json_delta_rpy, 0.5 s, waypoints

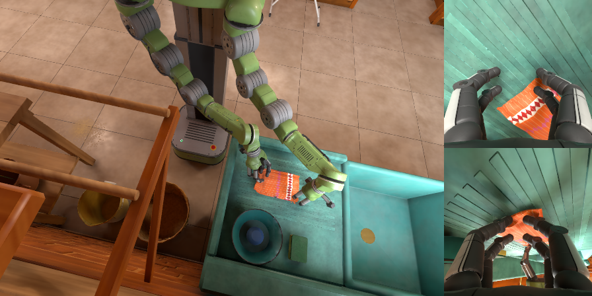R 476 420 25, 31 45 -84, -84 54 -2, 16, tips 19 -16 146, 18 16 147, -18 16 147, -18 -16 147. L 520 626 18, 2 5 -100, 71 -70 -3, 60, tips 19 38 147, 18 -38 147, -18 -38 146, -18 38 146. Camera 790 251 938, -40 -4 -91, -21 98 6

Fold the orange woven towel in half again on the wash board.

{"right": {"position": {"x": -0.3, "y": 0.3, "z": -1.2}, "rotation": {"roll": 0.0, "pitch": -0.1, "yaw": 0.0}, "grip": 0.14, "thumb": {"thumb_x": 0.0, "thumb_y": -0.2, "thumb_z": 0.0}, "index": {"index_x": 0.0, "index_y": 1.7, "index_z": 0.7}, "middle": {"middle_x": 0.0, "middle_y": 0.3, "middle_z": -0.7}, "ring": {"ring_x": 0.0, "ring_y": -0.3, "ring_z": -0.7}}, "left": {"position": {"x": 3.4, "y": 8.5, "z": -2.9}, "grip": 0.48, "thumb": {"thumb_x": 0.0, "thumb_y": 0.2, "thumb_z": 0.0}, "index": {"index_x": 0.0, "index_y": -0.3, "index_z": 0.0}, "ring": {"ring_x": 0.0, "ring_y": -0.7, "ring_z": -0.1}}}
